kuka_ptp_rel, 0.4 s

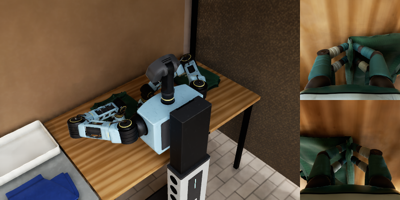R joints 93 39 -113 121 -115 70 89, 421 -110 24, 26 -1 -97, -97 1 -26, 2, tips 18 -12 128, 19 7 127, -19 8 127, -19 -12 129. L joints 81 39 -101 119 -119 77 86, 421 93 23, 26 -1 -97, 97 0 26, 4, tips 19 11 128, 19 -9 128, -19 -9 128, -19 10 129. Torso joints 654. Base. Camera -811 754 1364, 62 -46 -64, -63 -78 -4

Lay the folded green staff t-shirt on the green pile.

R: PTP_REL {A1 1.72, A2 0.82, A3 1.71, A4 0.55, A5 3.26, A6 1.39, A7 -1.64}
R: GRIP(0.0)
L: PTP_REL {A1 1.64, A2 0.35, A3 1.78, A4 0.38, A5 3.18, A6 1.70, A7 -1.19}
L: GRIP(0.0)
